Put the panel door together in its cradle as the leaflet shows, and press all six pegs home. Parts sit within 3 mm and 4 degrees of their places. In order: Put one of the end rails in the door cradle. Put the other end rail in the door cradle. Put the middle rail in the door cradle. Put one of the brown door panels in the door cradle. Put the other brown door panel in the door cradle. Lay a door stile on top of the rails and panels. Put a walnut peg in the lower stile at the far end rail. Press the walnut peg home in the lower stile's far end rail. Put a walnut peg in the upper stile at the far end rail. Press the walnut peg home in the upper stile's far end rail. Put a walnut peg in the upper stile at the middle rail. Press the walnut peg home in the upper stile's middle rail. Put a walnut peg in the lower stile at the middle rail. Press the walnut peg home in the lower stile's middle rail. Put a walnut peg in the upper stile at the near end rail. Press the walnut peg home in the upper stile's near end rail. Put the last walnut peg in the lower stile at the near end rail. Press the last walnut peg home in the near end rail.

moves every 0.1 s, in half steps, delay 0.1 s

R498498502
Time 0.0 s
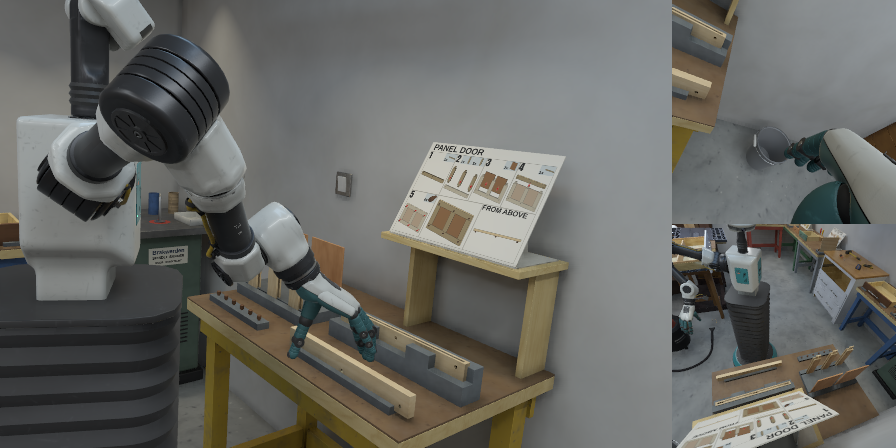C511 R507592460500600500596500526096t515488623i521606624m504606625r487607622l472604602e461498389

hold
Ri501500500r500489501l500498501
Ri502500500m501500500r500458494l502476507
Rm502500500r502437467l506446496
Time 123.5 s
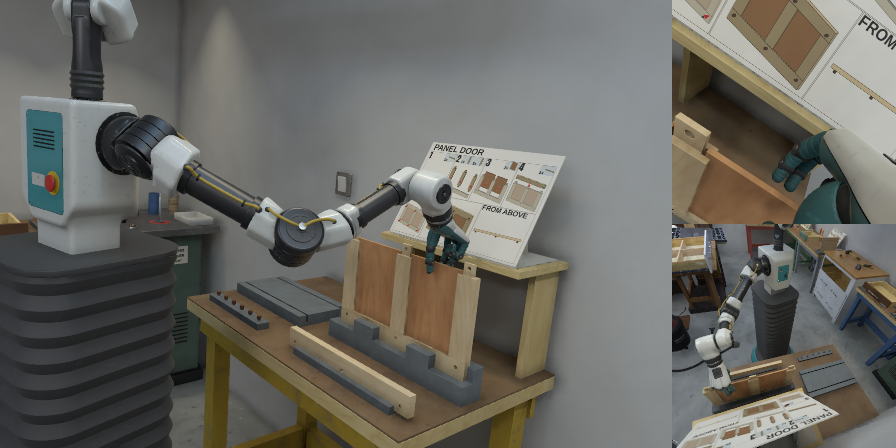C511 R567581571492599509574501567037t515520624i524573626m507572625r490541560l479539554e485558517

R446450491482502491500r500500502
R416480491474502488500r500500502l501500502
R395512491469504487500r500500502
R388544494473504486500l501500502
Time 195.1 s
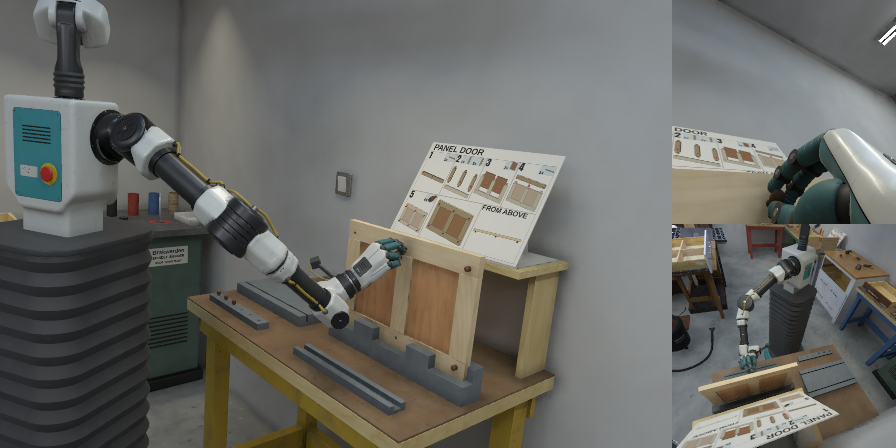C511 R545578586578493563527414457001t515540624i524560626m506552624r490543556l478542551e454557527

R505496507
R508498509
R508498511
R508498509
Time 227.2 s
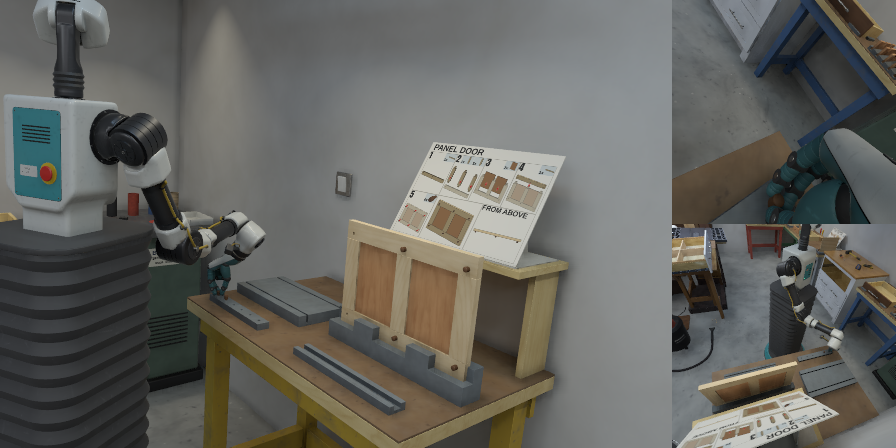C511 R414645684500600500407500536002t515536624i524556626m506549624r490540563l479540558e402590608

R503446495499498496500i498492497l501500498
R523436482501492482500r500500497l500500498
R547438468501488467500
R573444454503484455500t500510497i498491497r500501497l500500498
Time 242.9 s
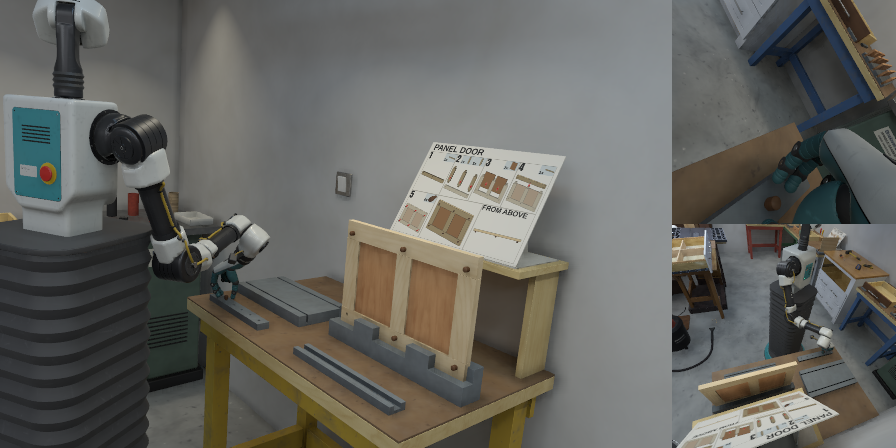C511 R422644674506599516406500535032t515523625i524570625m506570626r490540566l479539559e406597592

R498498498
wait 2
Rt500507500i500495500m500494500
hold
Rt500507500i500495500m500494500
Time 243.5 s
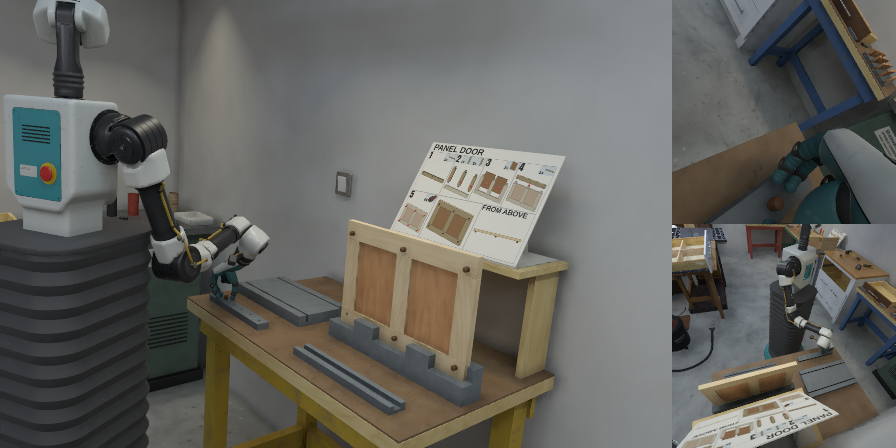C511 R422644674506599516406500535030t515524625i524570625m506569626r490540566l479539559e406597592

Rt500506500i500495500m500494500
Rt500506500i500495500m500494500
Rt500506500i500495500m500494500
Rt500506500i500494500m500494500
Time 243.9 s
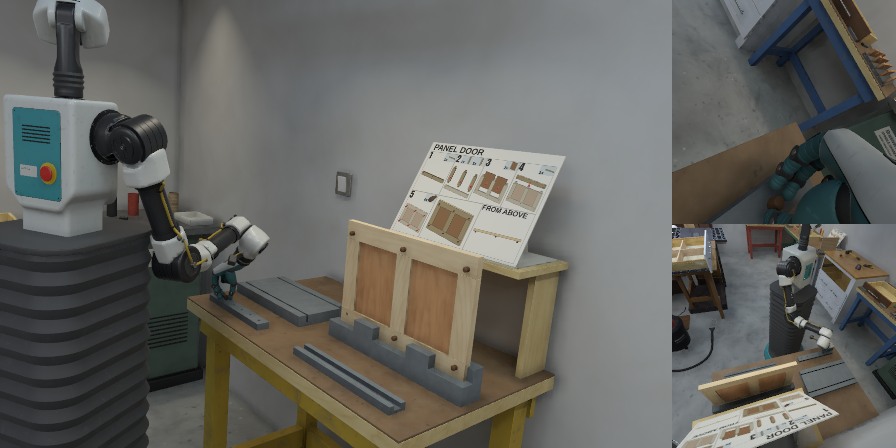C511 R422644674506599516406500535014t515533625i524563626m506561626r490540566l479539559e406597592

Rt500501499i500495500m500494500
Ri500494500m500494500
Ri500494500m500499499
Rt500508498i500498499m500498498
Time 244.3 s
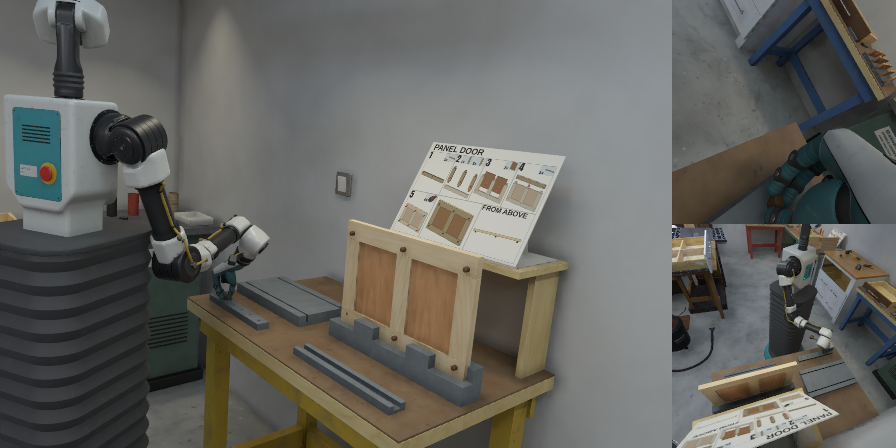C511 R422644673506599516406500535007t515534625i524557626m506555626r490540566l479539559e406597592

Rt501515496i499498498m500497497r500501498l500501498
Rt501518495i498496497m500494497r500500497l501500497
Rt501513496i499496498m500495498r500500497l501500497
R496496501t501513496i499494498m500494497r500500497l501501497
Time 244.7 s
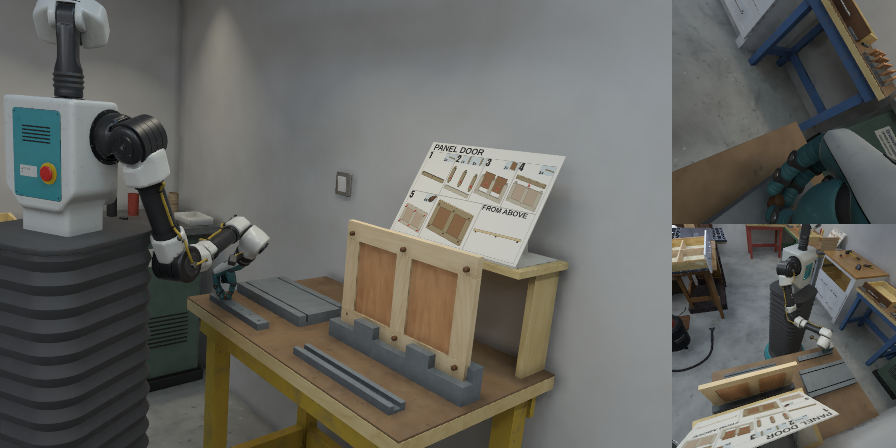C511 R422644673506599516406500535004t515537624i524557625m506555625r490540564l479539558e406597592

R496492501t501514496i499493498r500500497l501500498
R497472496500500498500m499493497r500500497l500500498
R503448493499498494500t502516495r500500497l500500498
R521444482495492481500i498492497m499492497l500500498
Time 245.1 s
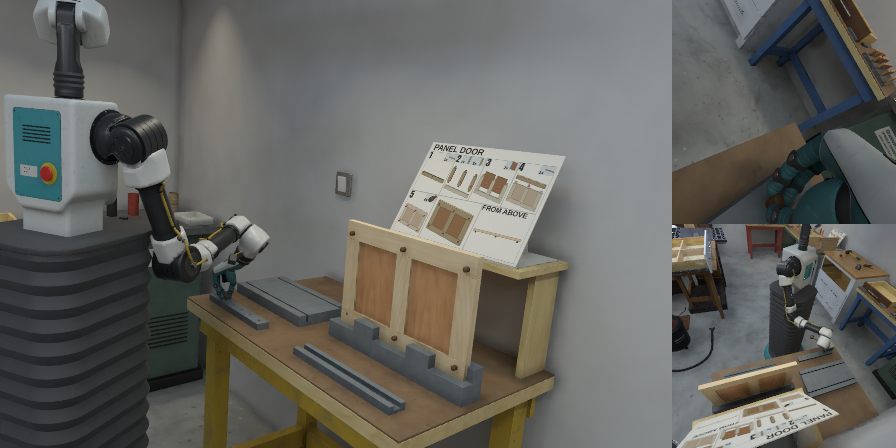C511 R422643673506599515406500535003t515537625i524556626m506555625r490540561l479540555e406597592

R542454469488484465500i497490496m500495498r500501497l500501498
R558468458482478454500t501512495i497488495m501498498l500501498
R567480451479474449500m501500500
R574490443477470447500i497489496r499501499l500501499
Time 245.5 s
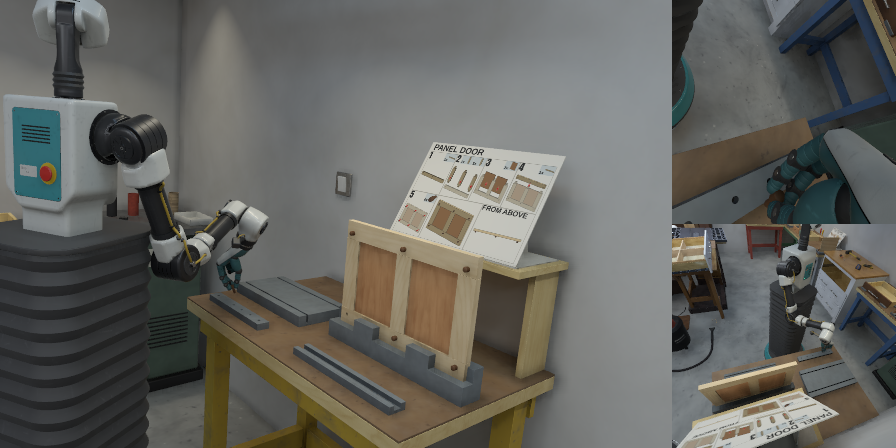C511 R431633668526596511406522525000t515540624i525558626m506550623r491541558l479540552e404597593

R573496437475466447500
R575498435475464447500
R576498431473464448500r500502499
R578500431474462450500
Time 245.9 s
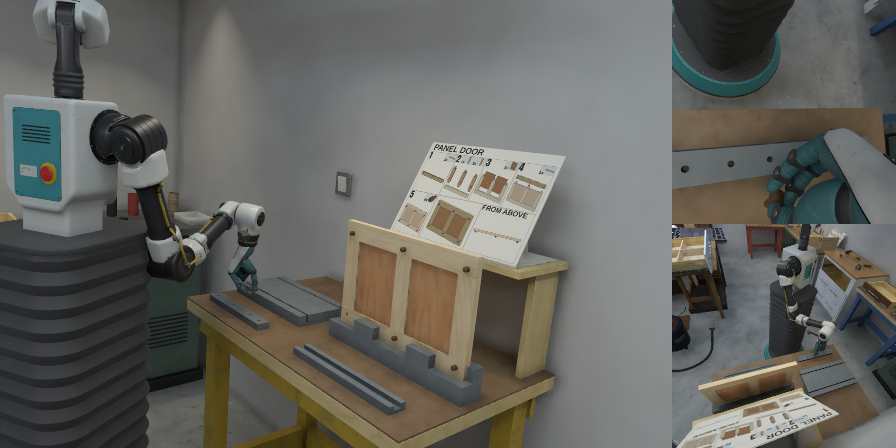C511 R447632655557582507418557498000t515540624i525559626m506550624r490541557l478541551e401598593

R576500433472460452500
R573498435470458454500
R567496436467458457500
R563496439467458457500m500501501
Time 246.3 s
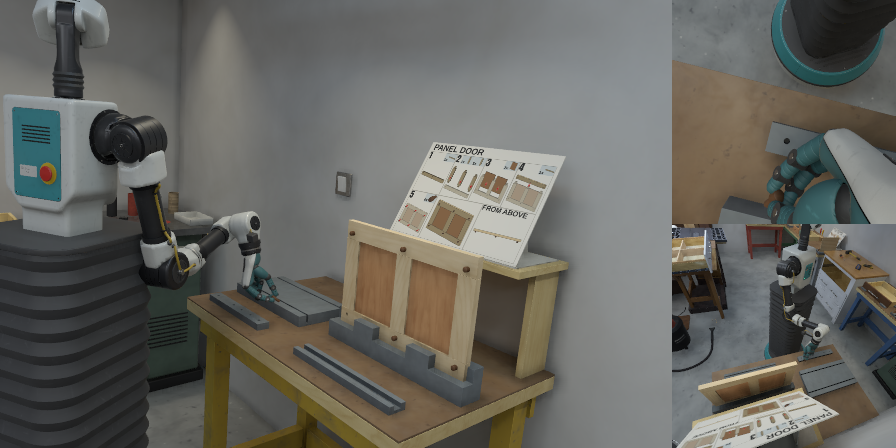C511 R464631642579561512446577466000t515540624i525559626m506550624r490543556l478541551e400601584

R562498443467460459500
R558498446465460459500
R556498446463458459500
R552498449461458460500t502511496i497488495
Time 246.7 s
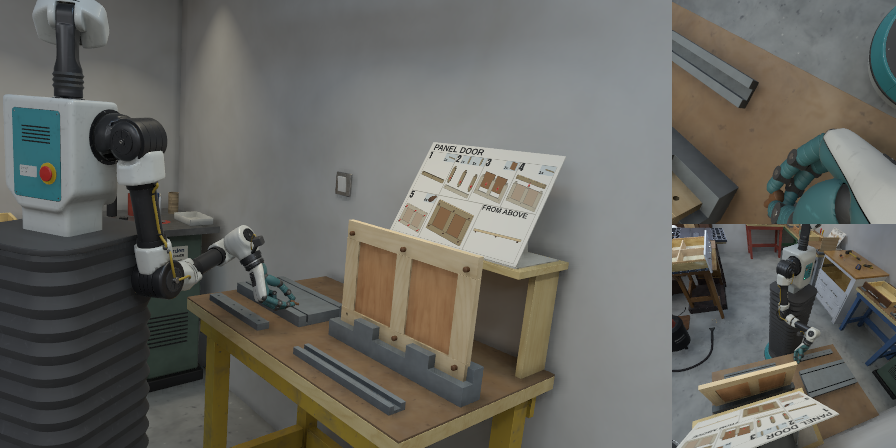C511 R478630630588540525483576437000t515540624i525559626m506550624r490543556l478541551e400603571

R551498451461460462500
R547500456462462464500
R548502460462462464500
R549506464464462463500
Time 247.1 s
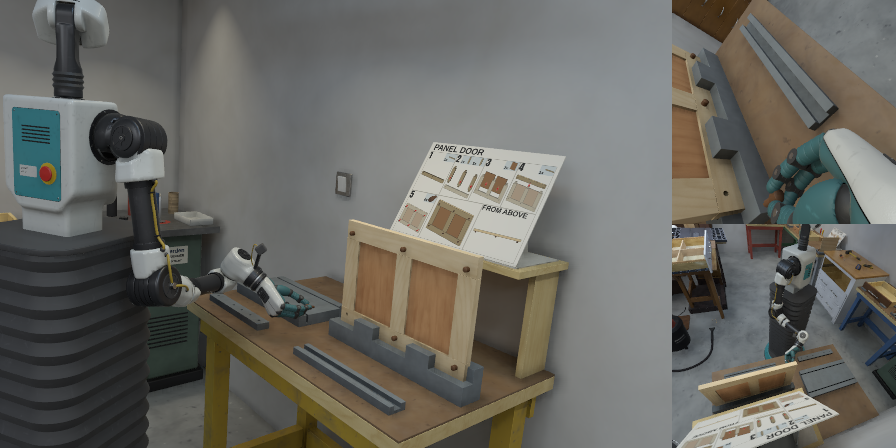C511 R489630621587525541522555420000t515540624i525559626m506550624r490543556l478541551e404602555

R552510469466462465500
R554518481471468470500
R554522495476476478500
R549514512488486488500
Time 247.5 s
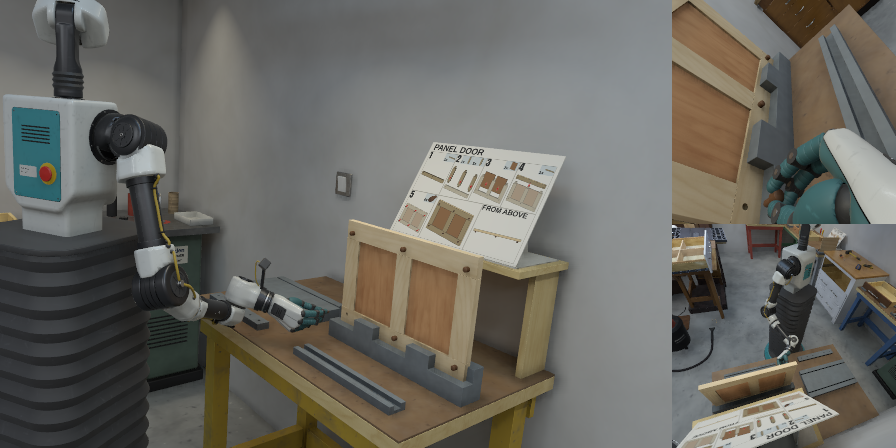C511 R500632615579517558554526420000t515540624i525559626m506550624r490543556l478541551e412598544

R541504526
R522498521
R508496509t502507498i497490496m500503501
hold
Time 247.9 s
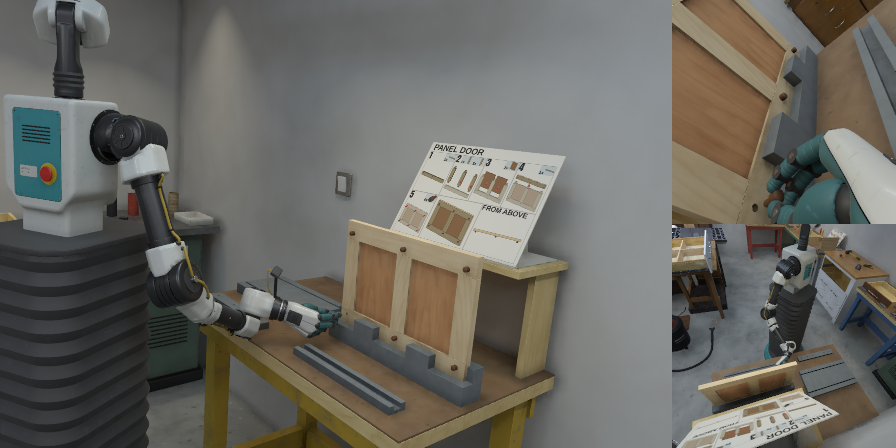C511 R508635619577516562560518422000t515540624i525559626m506550624r490543556l478541551e418597548

R498496500i497489496
hold
hold
hold
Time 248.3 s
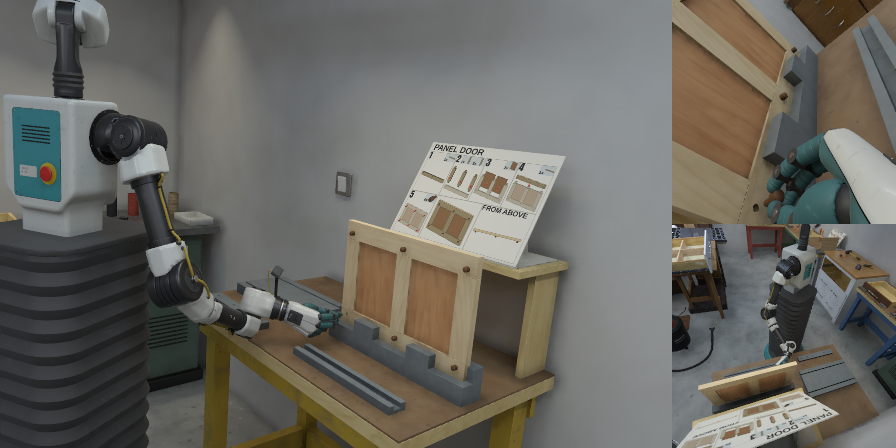C511 R508635619577516562560518422000t515540624i525559626m506551624r490543556l478541551e418597548

R499498504
hold
hold
hold
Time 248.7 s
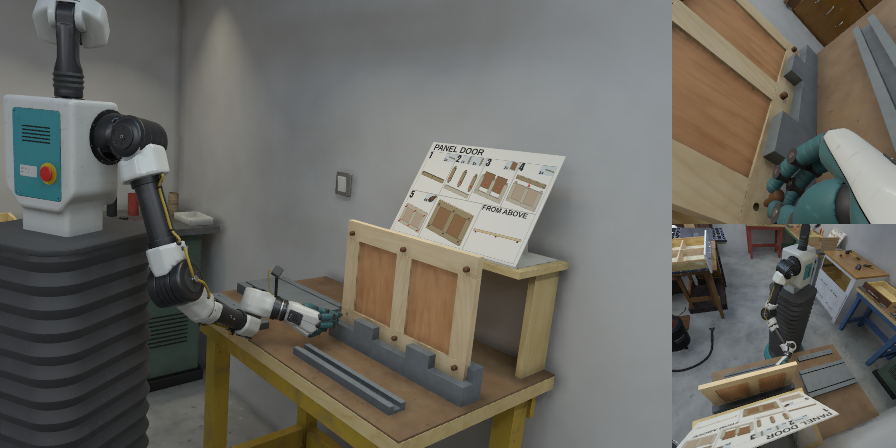C511 R508635619577516562560519422000t515540624i525559626m506551624r490543556l478541551e418597548

R498498502
R501498506500502498500
R504498510
R504500512502504498500
R504500510
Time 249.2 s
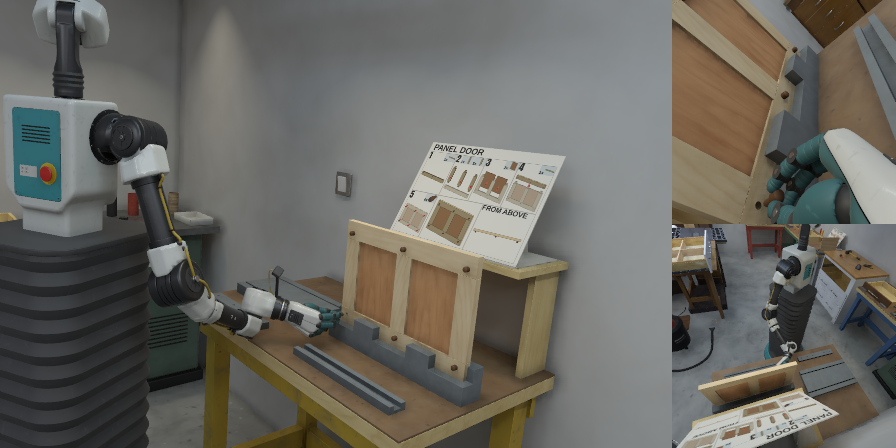C511 R509635620577515561559518421000t515540624i525559626m506551624r490543556l478541551e418597550

R504500510502502498500
R506498509500502498500
R505498507500502500500
R503496508
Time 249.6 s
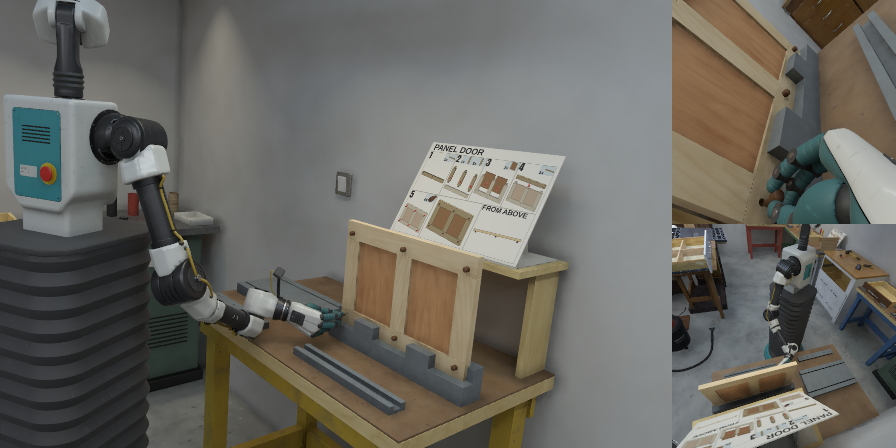C511 R511635622579514560558518420000t515540624i525559626m506551624r490543556l478541551e418598554

R503496506
R505496505
R505498505
R505498505t503508498i496488496
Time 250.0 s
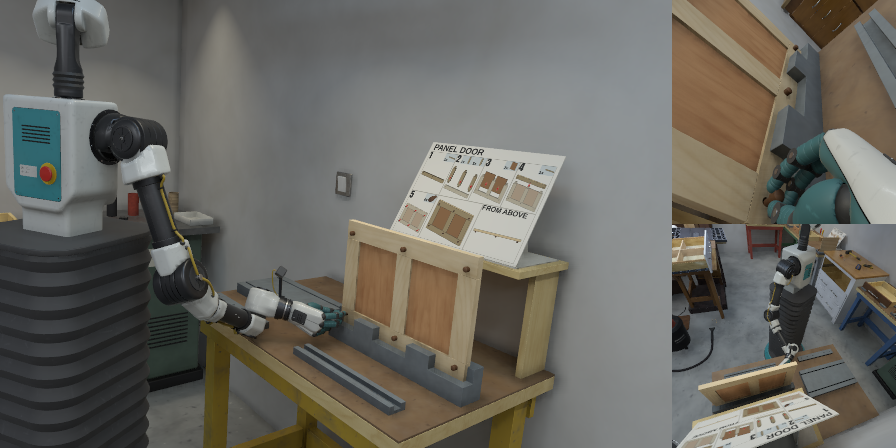C511 R512635623579514560557518420000t515540624i525559626m506551624r490543556l478541551e419598555

R503498506
R503498508i497489496m501501501
R504498510t503509497i497488496
R506498509t503510496i497487495
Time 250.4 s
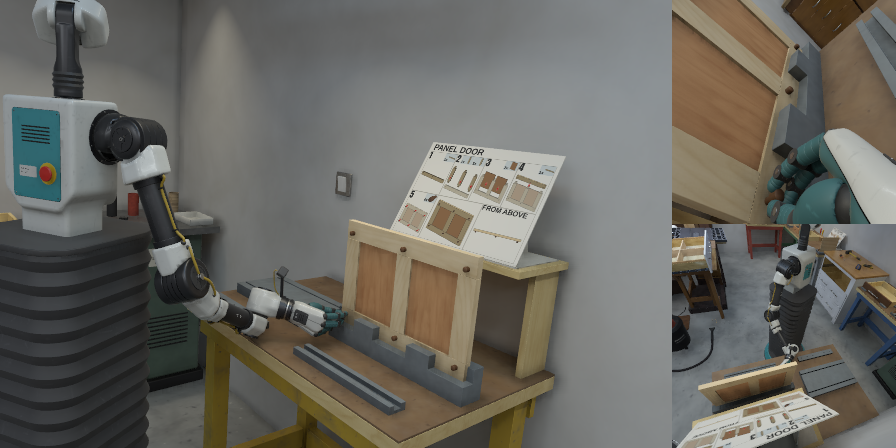C511 R513635623579514560557518420000t516540624i525560626m506551624r490543556l478541551e419598556

R508498511
R498498500
hold
hold
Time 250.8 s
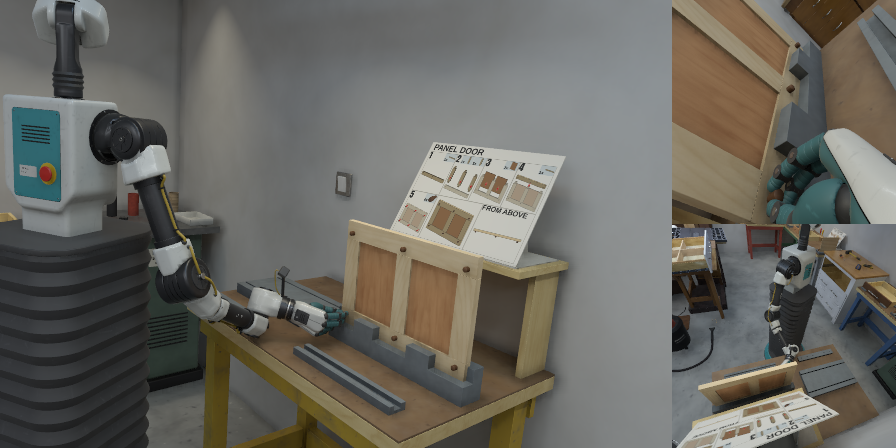C511 R513635624579514560557518420000t517540624i525560626m506551624r490543556l478541551e420598557

hold
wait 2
R496498501t501506498i498492497
R494498499t500501500i500499500m500501500
R493498497t500498500i500502500m500502500
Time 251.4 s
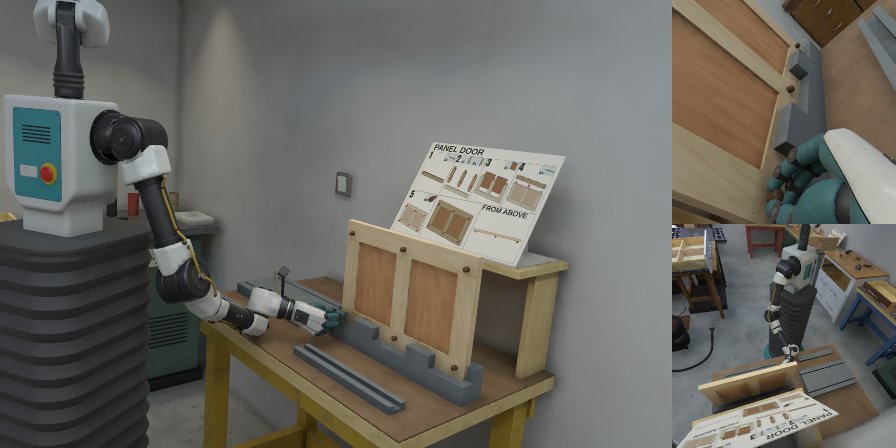C511 R513635624579514560557518420000t517540624i525560626m506551624r490543556l478541551e420598557

R493498497t500496500i500504500m500504500
R495498497t500490500i500508499m500513500r500499502l500499501
R495496497t499488500i500509499m500517500r500497503
R493496495i498505499m500512500r500498506l501498505
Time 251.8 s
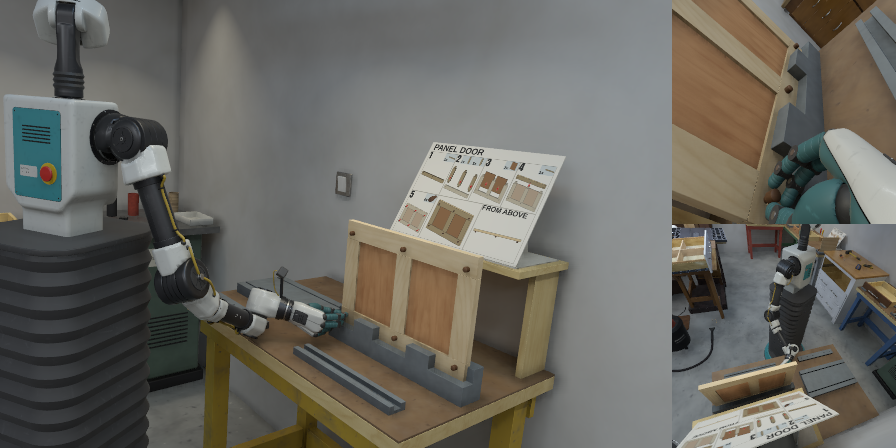C511 R512636623579514560557518420010t517536624i525565626m506556624r490543556l478541551e419598556

R489496492500500498500i498499500m500505501r500499504l501499504
R492498485497500496500m500500501r500500503
R497500480495500495500r500500502l500500502
R505498479493500493500r500500502
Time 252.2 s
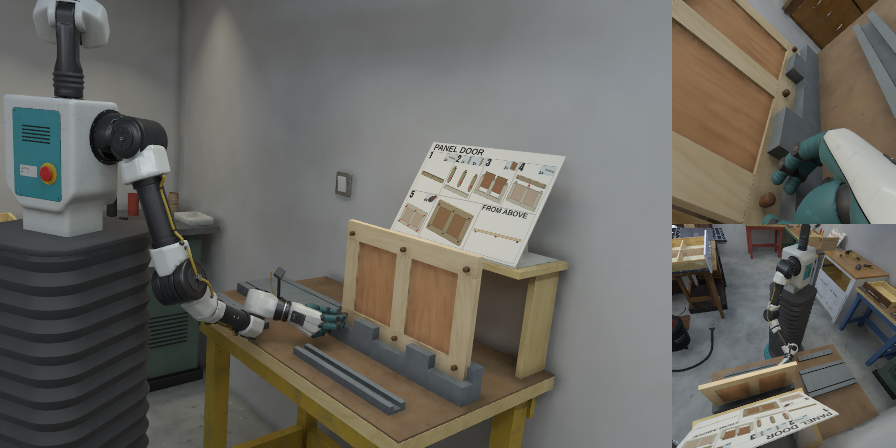C511 R511636621579513560557517420026t516527624i524568625m506568625r490540562l479540556e418598554

R511498480491500493500r500500502l500500502
R511498482491500493500r500500502l500500502
R508498487493500493500r500500502
R503498491r500500502
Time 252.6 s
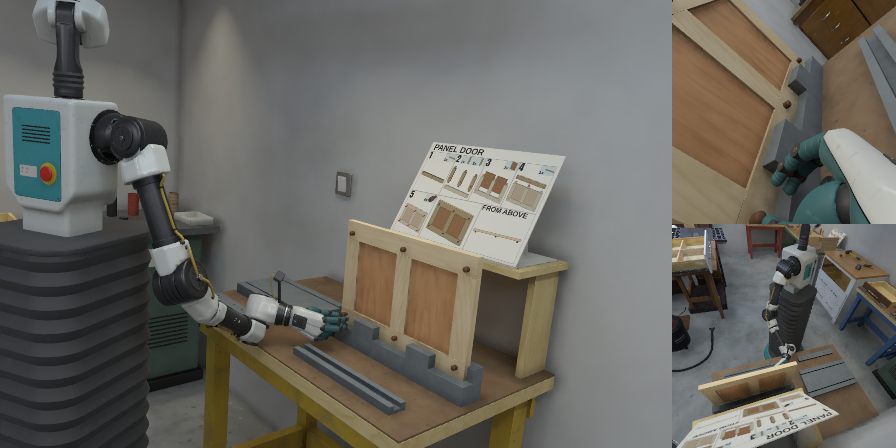C511 R513636617580513559558510419026t516526624i524568626m506567625r490540564l478539558e420597552

R500496498498500498500l501500501
hold
hold
R500498502
R503496504
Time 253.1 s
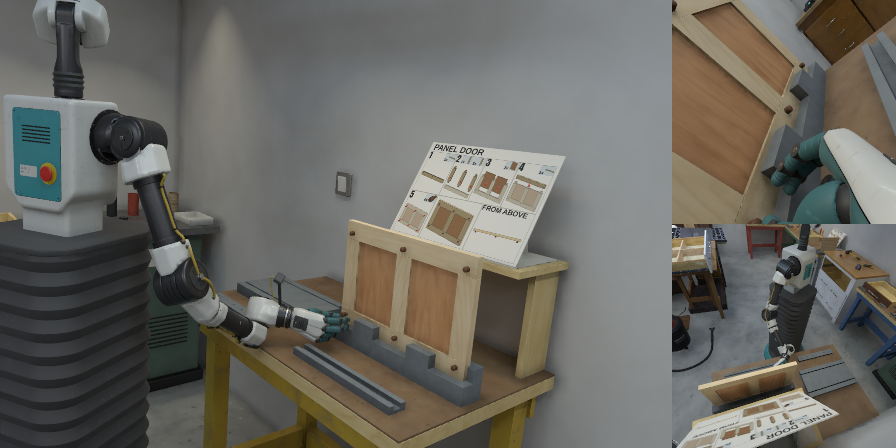C511 R513636615580513559558507419026t516526624i524568626m506567625r490540566l479539559e420597551

R505494507
R506496509
R506496509
R506496509t499500501
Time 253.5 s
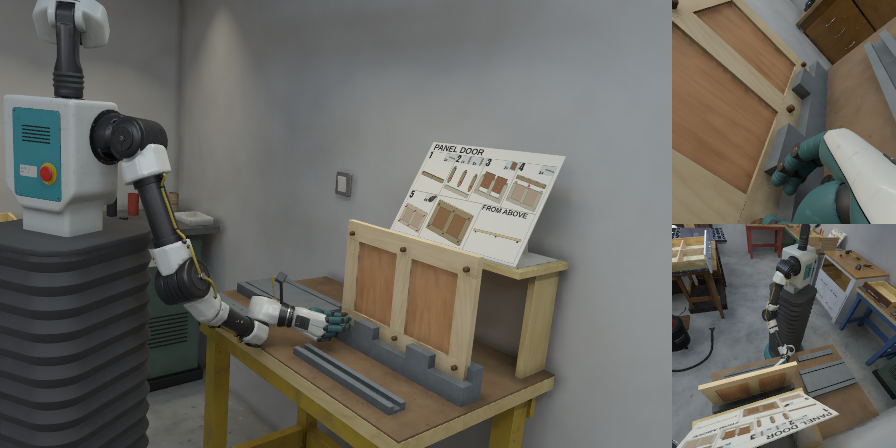C511 R514636616580513559558507419026t516527624i524568626m506567625r490540566l479539559e421597553

R508496511
R510498513t500499501
R512496514
R515496516t501498501
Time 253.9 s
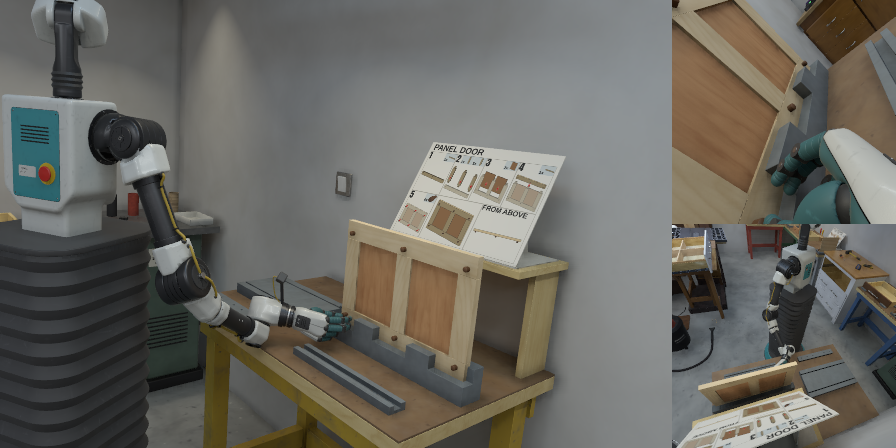C511 R515636617580513559559507419025t514528624i524568626m506567625r490540566l479539559e421597554

R515496518t501497501
R512498514
R500498502500500500500
R500496502
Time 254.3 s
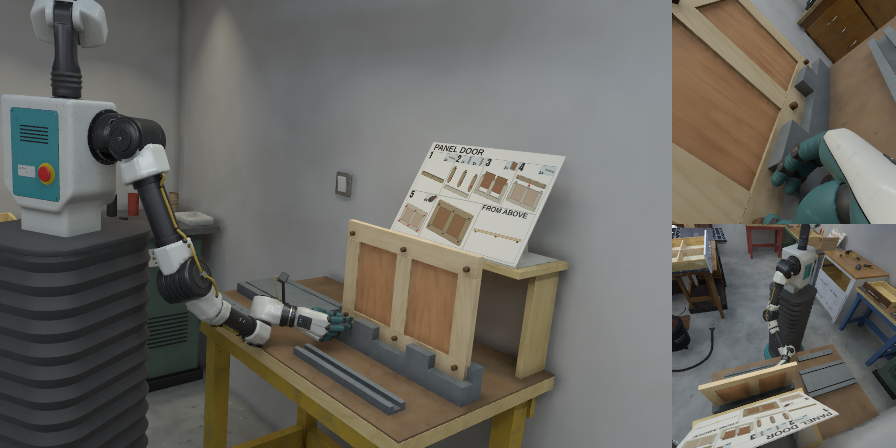C511 R516636618580513559559507419025t515528624i524568626m506567625r490540566l479539559e422597555

Rt501497500
hold
Rt501497500
hold
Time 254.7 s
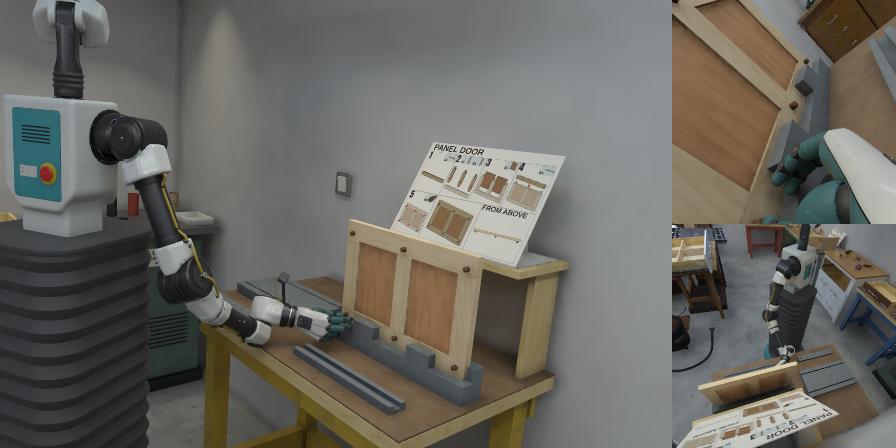C511 R516636617579513559559507420026t515526624i524568626m506567625r490540566l479539559e422597554

R496496503500502500500t501490500i500507500m500507500
R487494494t501477500i500517500m500517500
R473490484
R461482474t500491500
R456470469t499501500
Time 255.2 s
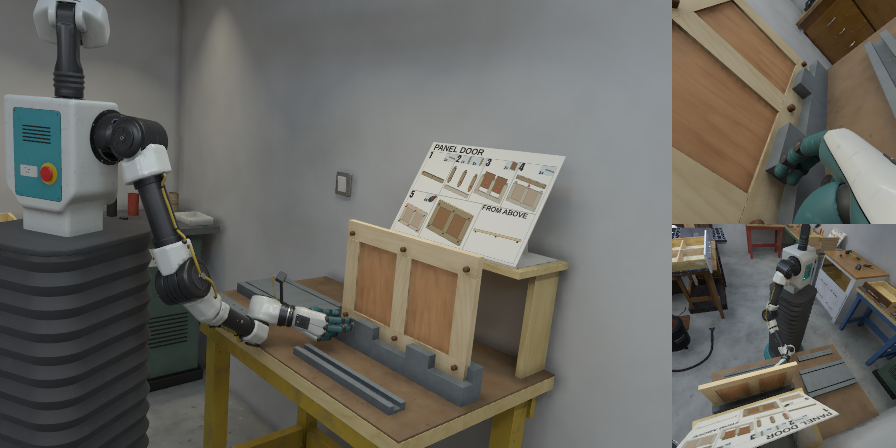C511 R513635616580513559558507419058t516508625i524581626m506581626r490540566l479539559e420597551

R453456463
R453444461
R455440463t500501500
R456440467
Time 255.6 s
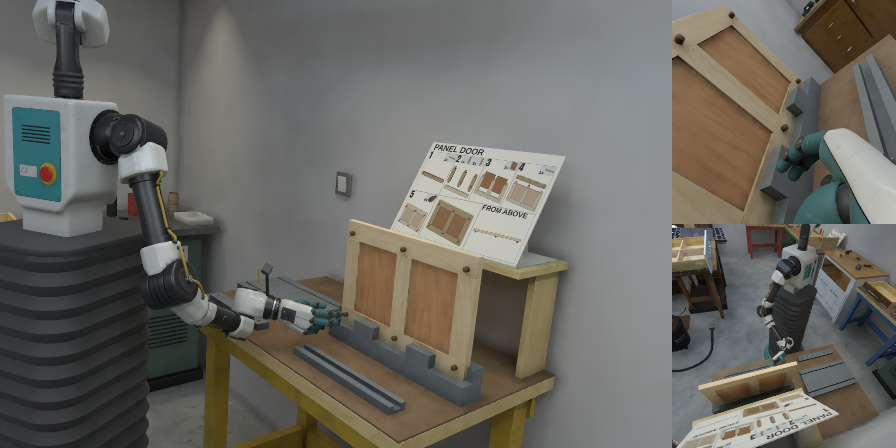C511 R504627608580513559558507419061t515509625i524584626m506584625r490540566l479539559e417595538

R461446470
R468454475
R475462482
R480472489
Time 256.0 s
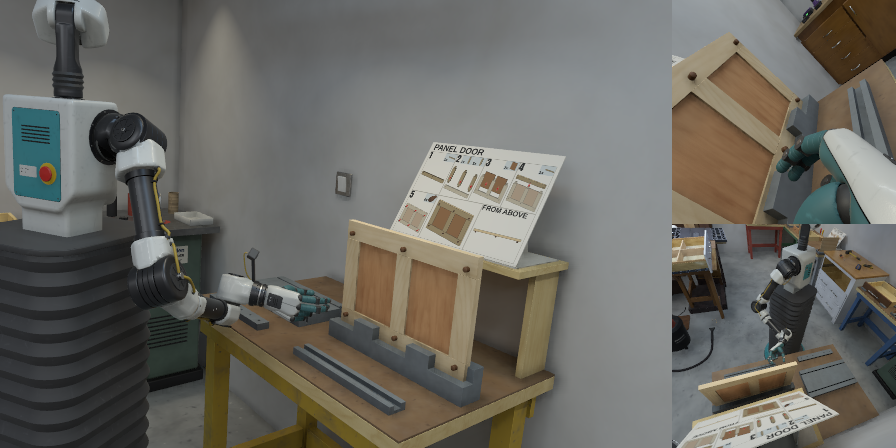C511 R496617601580513559558507419060t515509625i524584626m506584625r490540566l479539559e415589526

R489484496
hold
R499498504
hold
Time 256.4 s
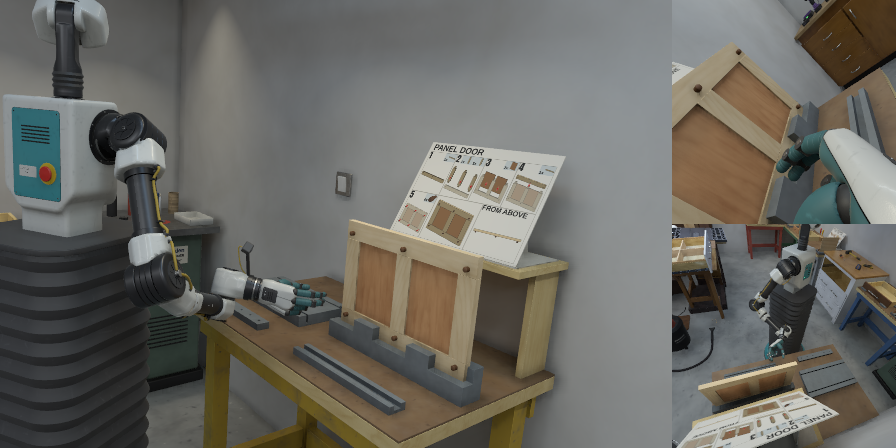C511 R494613599580513559558507419060t515509625i524584626m506584625r490540566l479539559e415588522

hold
hold
hold
hold
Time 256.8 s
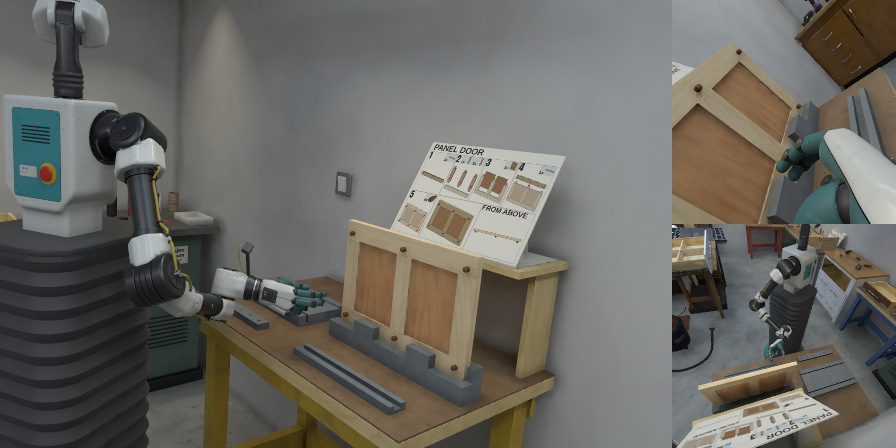C511 R494613600580513559558507419060t515509625i524584626m506584625r490540566l479539559e415588523

hold
hold
hold
hold
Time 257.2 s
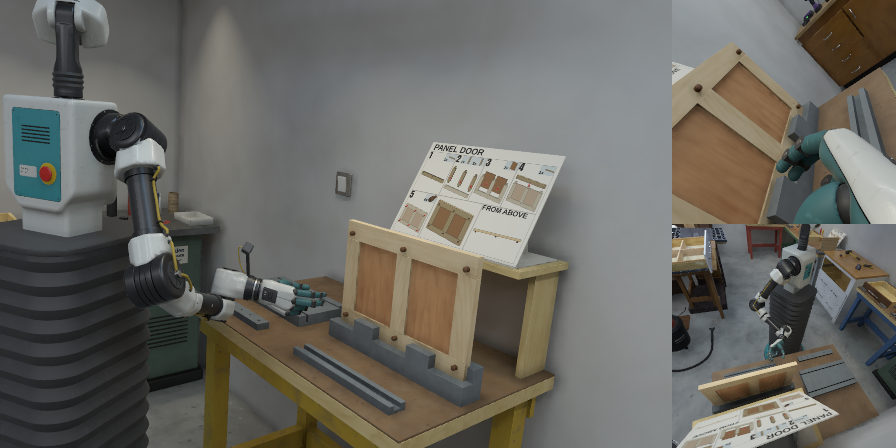C511 R494613600580513559558507419060t515509625i524584626m506584625r490540566l479539559e415588523

done
